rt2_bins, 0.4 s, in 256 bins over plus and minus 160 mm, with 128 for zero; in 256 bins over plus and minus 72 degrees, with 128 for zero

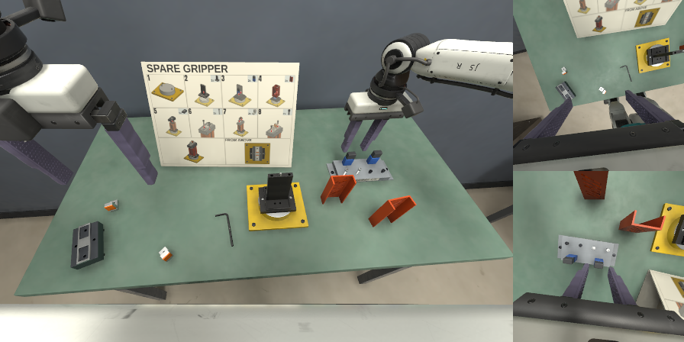R 561 -284 896, 0 -1 -100, -8 100 -1, 46. L 334 238 1079, 0 0 -100, 0 -100 0, 128. Base. Head 0 54. Camera 143 0 1355, 58 0 -81, 0 -100 0

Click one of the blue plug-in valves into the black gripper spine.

0 129 127 106 129 128 129 163 128 128 128 128 128 128 0 128 128 128 128 128
